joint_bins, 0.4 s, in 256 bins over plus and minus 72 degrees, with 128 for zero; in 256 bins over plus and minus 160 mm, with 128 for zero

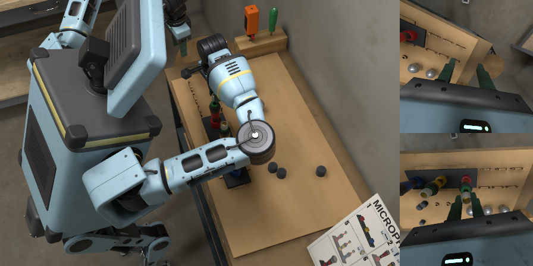R joints 126 18 -82 104 101 -99 87, 430 -27 185, 0 -1 -100, 1 100 -1, 21. L joints 149 46 -105 118 -67 88 -113, 421 198 209, 0 0 -100, 1 100 0, 50. Torso joints 406. Base. Camera 23 -818 1291, 22 52 -83, 88 -48 -6

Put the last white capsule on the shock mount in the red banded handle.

126 129 127 130 126 129 129 3 128 128 128 128 128 128 128 116 128 128 128 128
